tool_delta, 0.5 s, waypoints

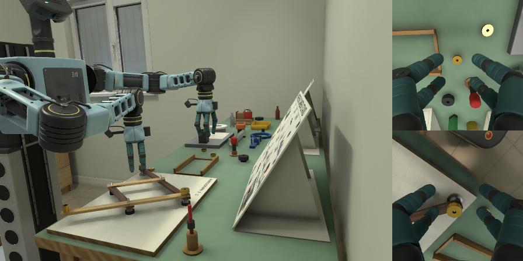R -214 286 903, 0 100 1, -26 -1 97, 55, tips 19 -36 131, 19 36 131, -19 36 131, -19 -36 131. L 31 234 1118, -1 100 0, 42 0 91, 36, tips 19 26 131, 19 -26 131, -19 -26 131, -19 26 131. Base. Camera 326, -1 20 98, 100 5 0

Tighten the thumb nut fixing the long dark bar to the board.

R499501500501501372502t500500500i500501500m500501500r500499500 L500500500t500500500i500501500m500500500r500501501 B500500500
